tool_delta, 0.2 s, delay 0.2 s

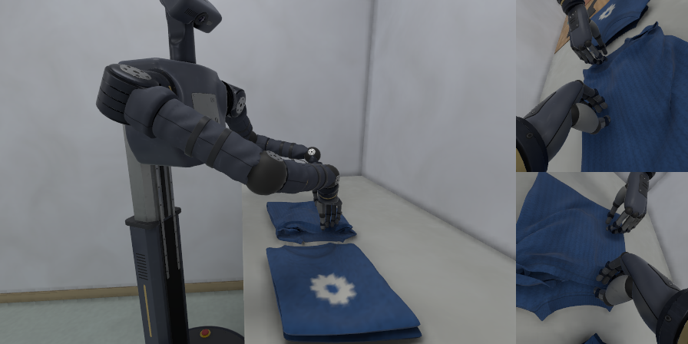R 226 406 884, -2 100 -6, 36 7 93, 13, tips 15 33 124, 21 61 126, 4 61 125, -12 62 122, -28 63 109. L 248 400 1072, 0 100 -1, -23 1 97, 14, tips 15 -32 124, 21 -61 125, 4 -61 125, -12 -61 121, -28 -63 109. Base. Camera 447, 0 23 97, 100 2 0

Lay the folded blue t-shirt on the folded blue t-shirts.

R502494480498500495499t500499500i500500500m500500500r500500500 L495487478500500500501t500499500m500500500l500500500 B500500500
